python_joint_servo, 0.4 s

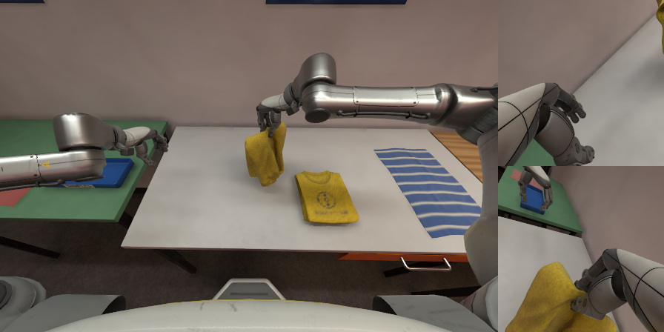R joints 77 58 -71 124 68 -56 39, 595 -60 1086, 1 0 -100, 64 77 1, 0, tips 16 38 135, 26 54 136, 8 55 137, -12 52 131. L joints 46 92 -65 138 38 -46 67, 543 322 1023, 8 -2 -100, -96 26 -9, 49, tips 13 -18 134, 25 -83 135, 7 -84 135, -11 -84 132. Torso joints 766. Base. Head 0 50. Camera 132 1 1460, 64 0 -77, 0 -100 0
right.servo_j([1.352, 1.017, -1.243, 2.171, 1.180, -0.976, 0.680])
right.gripper.move(0.000)
right.move_thumb(0.016, 0.038, 0.135)
right.move_index(0.026, 0.054, 0.136)
right.move_middle(0.008, 0.055, 0.137)
right.move_ring(-0.012, 0.052, 0.131)
left.servo_j([0.807, 1.607, -1.137, 2.402, 0.659, -0.801, 1.164])
left.gripper.move(0.049)
left.move_thumb(0.013, -0.018, 0.134)
left.move_index(0.025, -0.083, 0.135)
left.move_middle(0.007, -0.084, 0.135)
left.move_ring(-0.011, -0.084, 0.132)
torso.move(0.766)
base.move(0.000, 0.000, 0.000)
head.move(0.001, 0.874)

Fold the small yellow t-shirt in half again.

right.servo_j([1.342, 1.023, -1.256, 2.230, 1.030, -1.089, 0.974])
right.move_thumb(0.020, 0.071, 0.121)
right.move_index(0.021, 0.039, 0.129)
right.move_middle(0.006, 0.043, 0.131)
left.servo_j([0.804, 1.605, -1.138, 2.400, 0.653, -0.801, 1.166])
left.move_thumb(0.013, -0.019, 0.134)
left.move_middle(0.006, -0.083, 0.135)
torso.move(0.767)
